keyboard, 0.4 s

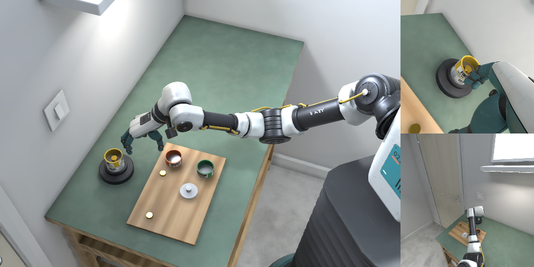R -160 1004 789, 0 100 0, -100 0 -7, 77, tips 15 0 124, 23 92 125, 6 93 125, -10 40 66, -21 39 60. Base. Camera 1103, 1 76 65, 100 -1 0

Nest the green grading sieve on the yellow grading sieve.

> d84 f11 s13 x5 index 0 -1 0 middle 0 -2 0 ring 0 1 0 little 0 1 1
